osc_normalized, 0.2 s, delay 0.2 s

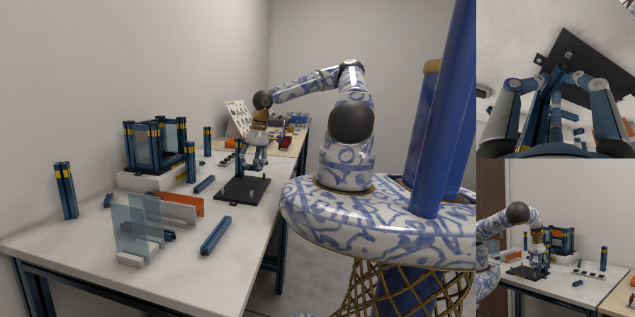R 316 -247 65, 11 -2 -99, 22 97 1, 26, tips 0 -19 146, 19 12 146, -19 12 146. Base. Camera 284 653 355, 10 -96 -28, -99 -10 1

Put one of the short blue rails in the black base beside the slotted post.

[0.000, 0.000, 0.000, 0.000, 0.000, 0.000, 0.84, 0.000, 0.000, 0.000, 0.000, 0.000, 0.000, 0.000, 0.000, 0.000, 0.000, 0.000, 0.000]
